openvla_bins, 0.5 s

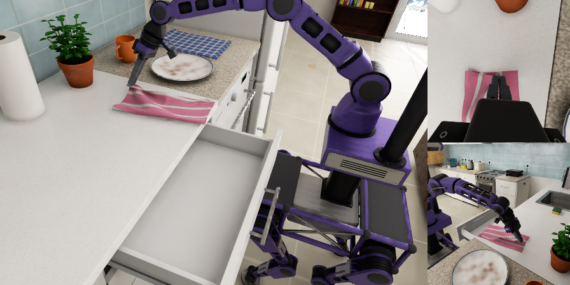R -273 -206 1019, -49 76 42, 26 -33 91, 2. Camera 1462, 6 -78 -63

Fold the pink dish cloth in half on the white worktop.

128 129 130 127 130 129 4
